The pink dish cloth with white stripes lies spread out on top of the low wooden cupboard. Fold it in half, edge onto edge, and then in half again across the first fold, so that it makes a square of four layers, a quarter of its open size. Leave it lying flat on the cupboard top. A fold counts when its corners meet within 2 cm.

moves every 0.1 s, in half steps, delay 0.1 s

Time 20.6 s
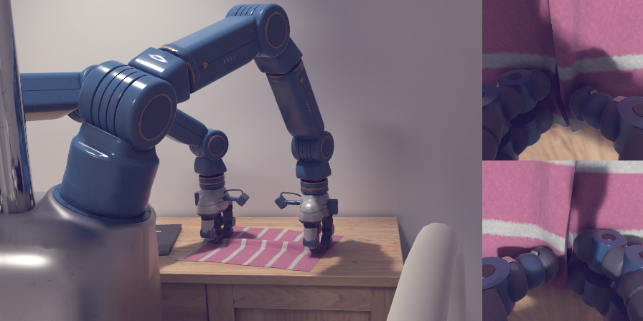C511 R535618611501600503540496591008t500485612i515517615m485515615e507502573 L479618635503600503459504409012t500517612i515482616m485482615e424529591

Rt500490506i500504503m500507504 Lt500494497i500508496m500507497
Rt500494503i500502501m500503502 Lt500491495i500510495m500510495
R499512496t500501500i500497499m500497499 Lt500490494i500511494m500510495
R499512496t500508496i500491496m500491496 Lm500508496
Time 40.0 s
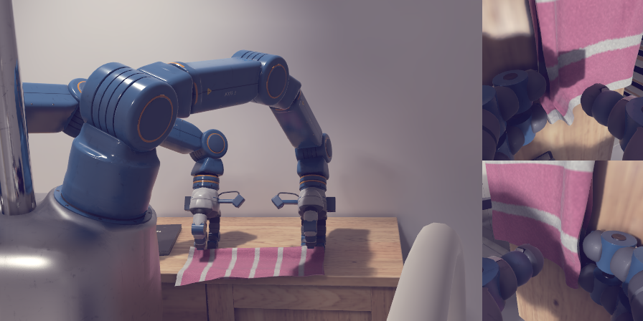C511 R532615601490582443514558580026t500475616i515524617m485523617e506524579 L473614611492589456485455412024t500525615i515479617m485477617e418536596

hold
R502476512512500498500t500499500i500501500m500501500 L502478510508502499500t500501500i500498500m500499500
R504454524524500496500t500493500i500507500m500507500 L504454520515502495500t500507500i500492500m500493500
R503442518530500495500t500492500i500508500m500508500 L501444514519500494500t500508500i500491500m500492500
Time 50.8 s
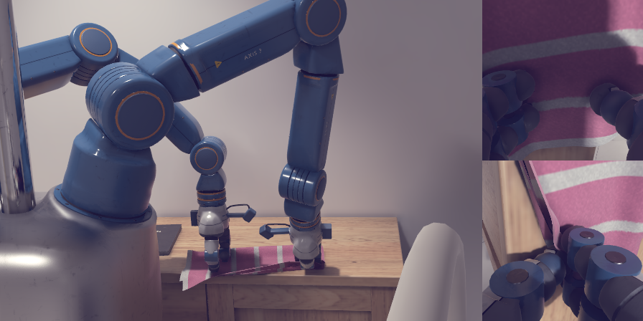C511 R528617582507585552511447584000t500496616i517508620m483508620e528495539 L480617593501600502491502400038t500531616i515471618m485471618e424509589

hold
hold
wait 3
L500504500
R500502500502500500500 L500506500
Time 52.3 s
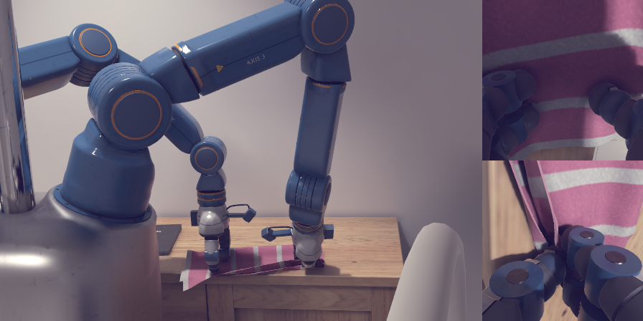C511 R528617585502580560503440580000t500496616i517508620m483508620e531498535 L480617593501600501490501400037t500531616i515471618m485471618e424510589

R499504508
R501506504
R500506500
R500506500
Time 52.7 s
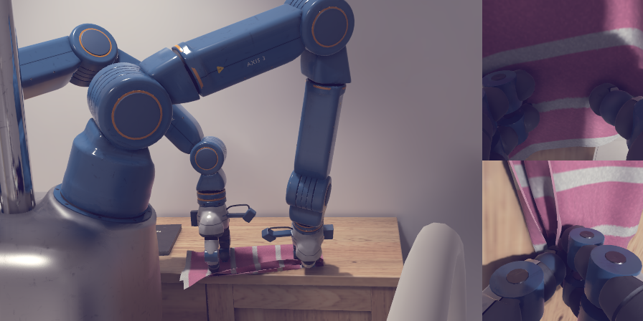C511 R528618586502580560502440580000t500496616i517508620m483508620e531499536 L480617593501600501491501400038t500531616i515471618m485471618e424510589

hold
hold
Lt500501501
hold
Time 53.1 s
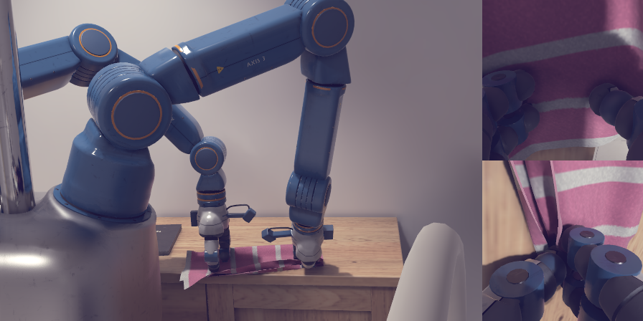C511 R528618586502580560502440580000t500496616i517508620m483508620e531499536 L480617593501600501491501400037t500531616i515471618m485471618e424510589

hold
hold
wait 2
R500504500 L500498500
R500502500 L498488502
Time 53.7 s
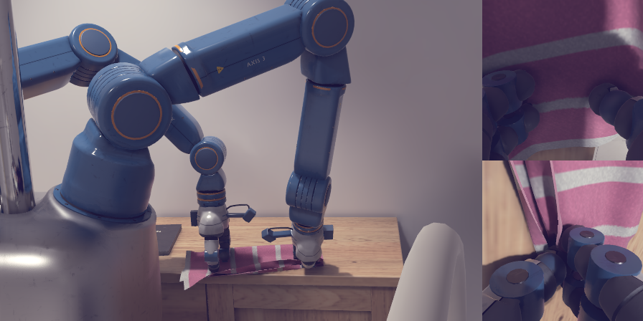C511 R528618586502580560502440580000t500496616i517508620m483508620e531499536 L480617593501600501491501400037t500531616i515471618m485471618e424510589

R500500500498498500500 L493470505
R500498500t500509494 L485456509
R501494504498500500500t500505496i498495497m502496498 L476450513t500499500
R499492508496498501500t500498500i498497499m502498499 L468452516t500499499
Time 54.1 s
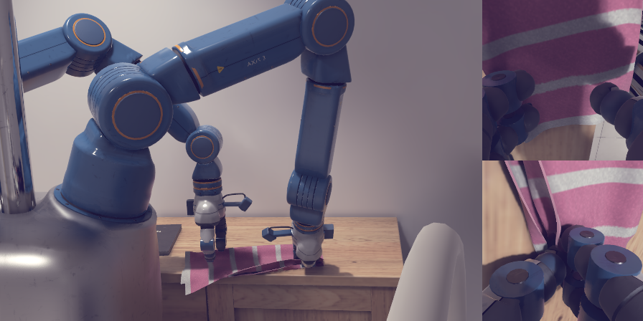C511 R528617586501580560502440580000t500496616i517508620m483508620e531499536 L478610594501600502490502400038t500532617i515471618m485471618e421505589

R500490512494498499500t500489501i498504499m502504499 L470460514
R501490514492498499500t500491502i498504501m502505501 L477472510
R500494512490498500500t500486500i498507498m503508498 L489486506
R499498508490498500500t500493499i499505500m501505499
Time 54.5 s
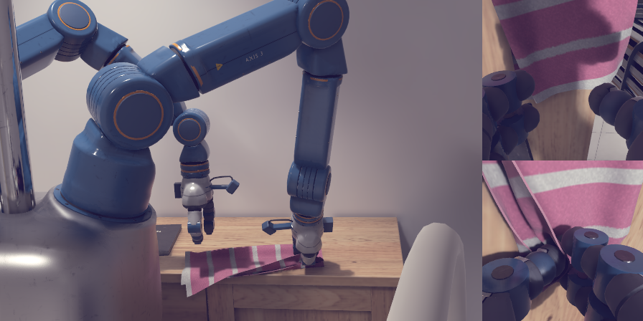C511 R528615589500583555500445583000t500489617i516510619m484509619e529496538 L472602597501600502491502400037t500531616i515471618m485471618e415497592

R499500506492498499500t500493499i500509499m500508498 L500500500
R499500506492496499500t500499499i500503499m500504499
R499500506492496499500t500495500i500507499m500508500
R501500506492498499500t500498500i500503499m500503500
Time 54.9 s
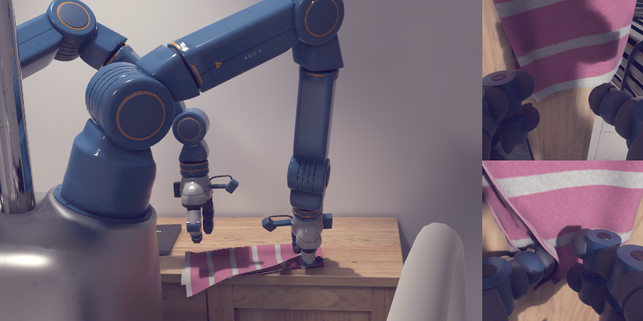C511 R528615591499587550498450587010t500482616i515515618m485515617e527494541 L472602597501600502490502400037t500531616i515471618m485471618e414497592

R501500506490498500500t500493501i500508500m500508501
R499500506490498500500t500497500i500503500m500503500
R499500506492500499500t500491500i500508500m500508500
R499502506492500499500t500495500i500503500m500503500
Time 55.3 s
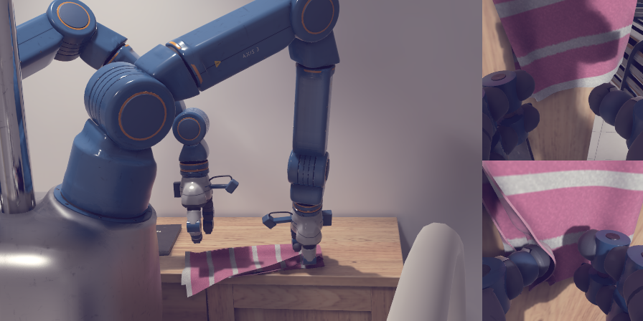C511 R528615592499590543497457590019t500479616i515520617m485520617e525493543 L472602597501600502490502400037t500531616i515471618m485471618e414497592

R499502506490500500500t500489500i500507500m500507500
R499502504490500502500t500492501i500503500m500503500
R499502506492500501500t500486501i500508500m500508500
R499502504492500499500t500490501i500504500m500504500
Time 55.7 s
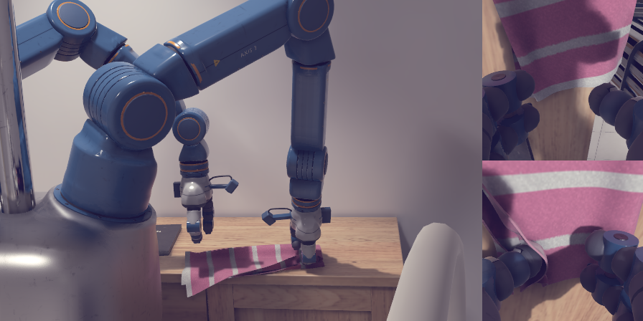C511 R528615594499593537497463593030t500473615i515525617m485525617e524493546 L472602597501600502490502400037t500531616i515471618m485471618e414497592

R499504504492500499500t500484500i500509500m500509500
R501504504494500499500t500488501i500504500m500504500
R500504502494502501500t500483500i500508500m500508500
R500506500496502501500t500483501i500507500m500507500
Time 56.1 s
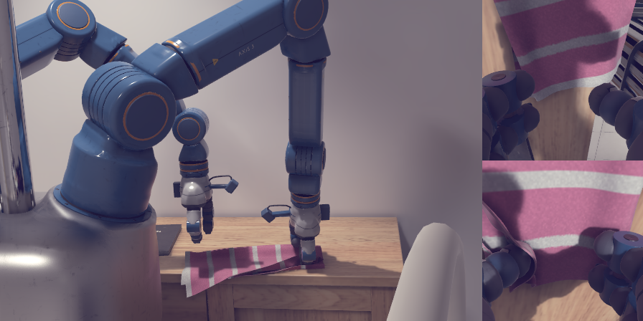C511 R527615595499595532497468595045t500464614i515532617m485532617e522492549 L472602597501600502490502400037t500531616i515471618m485471618e414497592

R500506500498500500500
Rt500487501
hold
Rt500491501
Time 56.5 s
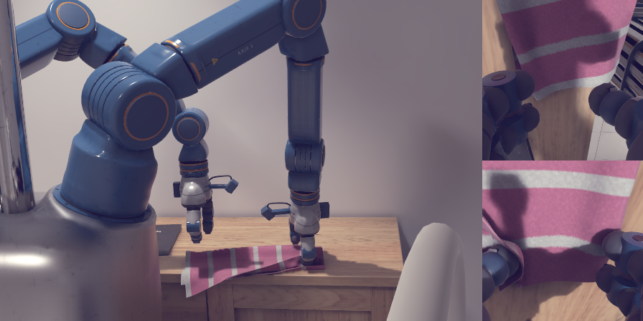C511 R527614596499595530497470595058t500457614i515537617m485537617e521492550 L472602597501600502490502400037t500531616i515471618m485471618e414497592

Rt500492502
R501512494500500500500t500499502i500498500m500498500
R500516490496500501500t500504501
R502518487490502500500t500504501i500495500m500495500
R501520492482500501500t500504501i500496500m500496500
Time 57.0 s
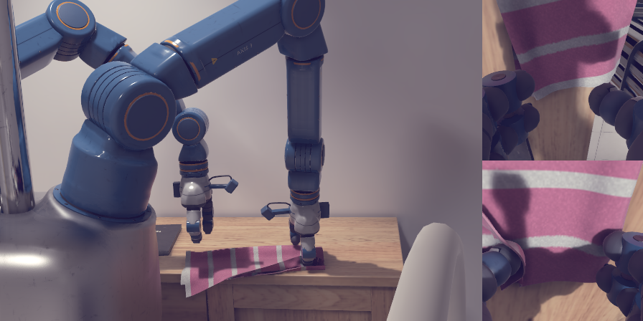C511 R527615596499596529497471596057t500458615i515538617m485538617e521491551 L472602597501600502490502400037t500531616i515471618m485471618e414497592

R501518496476500500500t500499501i500499500m500499500
R500518498475500498500t500502500i500497499m500496499
R500516500478500500500t500505499i500493498m500493498
R500514500482500499500t500506499i500492498m500492498
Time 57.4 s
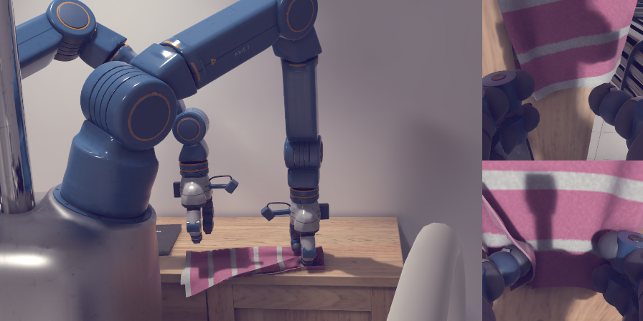C511 R528616594500599513497487599046t500466615i515534617m485534617e517493557 L472602597501600502490502400037t500531616i515471618m485471618e414497592

R500510500486500501500i500494499
R500506502488500500500t500503500i500497500m500497500
R500504500490500500500t500501501
R501502496494500499500t500497501i500503501m500503501
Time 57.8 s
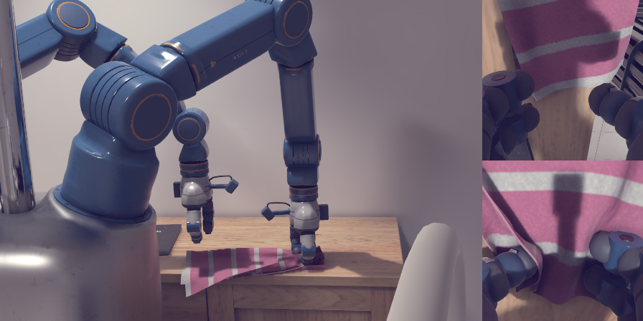C511 R528618595500600498497502600033t500471614i515527615m485527615e516495561 L472602597501600502490502400037t500531616i515471618m485471618e414497592

R501502492t500494502i500506502m500506502
R500504490500500500500t500489502i500511502m500511502
R501504492t500494502i500507502m500507502
R501506492t500491500i500513501m499513501
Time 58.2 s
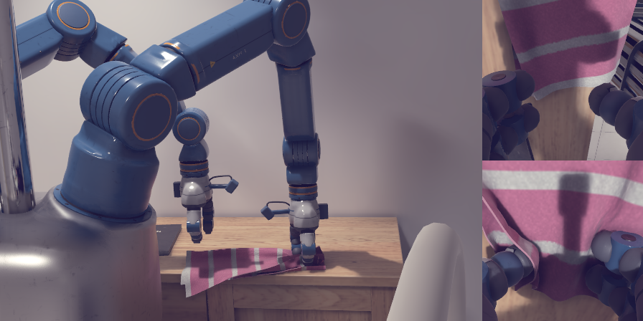C511 R528617594500600496497504600041t500467615i515530616m485530616e515495561 L472602597501600502490502400037t500531616i515471618m485471618e414497592

R501506494500500500500t500497500i500509501m499509501
R499506492t500493500i500515501m499516501
R499506494500500500500t500498500i500511501m499511501
R499508494t500493500i500516500m499516500
